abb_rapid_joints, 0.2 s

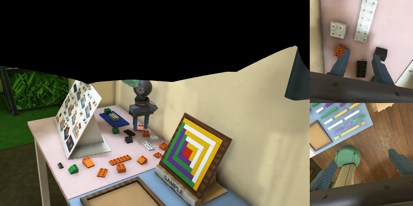R joints 65 71 -41 122 -84 115 -132, 600 -435 617, 0 0 -100, 0 -100 0, 110. L joints 80 49 -119 80 88 -53 -47, 802 452 71, 0 1 -100, -98 -18 0, 48. Torso joints 885. Base. Camera 423 -633 672, 35 86 -38, 93 -35 6
T_ROB_R: MoveAbsJ [64.9,71.3,-41.5,121.7,-83.9,114.7,-131.7], vmax, fine, tool0;
T_ROB_R: g_MoveTo 110.0;
T_ROB_L: MoveAbsJ [79.5,49.4,-118.8,79.6,88.4,-52.6,-46.8], vmax, fine, tool0;
T_ROB_L: g_MoveTo 47.6;
Set_torso [885.0];
Set_base [0.0,0.0,0.0];

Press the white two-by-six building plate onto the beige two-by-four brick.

T_ROB_R: MoveAbsJ [65.0,71.3,-41.4,121.7,-83.8,114.8,-131.7], vmax, fine, tool0;
T_ROB_L: MoveAbsJ [78.8,45.5,-118.5,78.5,88.6,-52.5,-44.6], vmax, fine, tool0;
Set_base [0.0,-0.1,0.0];
